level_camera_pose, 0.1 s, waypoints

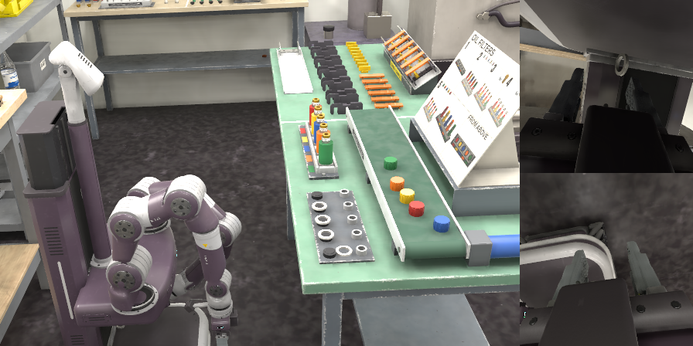R -151 1253 1294, -1 100 0, 3 1 -100, 52. L -481 1388 1607, -88 44 -17, 18 -1 -98, 57. Base. Camera 1683, -2 47 88, 100 4 0
R462813573499600500503501400052 L380847652412544483518499402057 B500500500

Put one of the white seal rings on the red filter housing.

R462813573499600500504500400052 B499500500
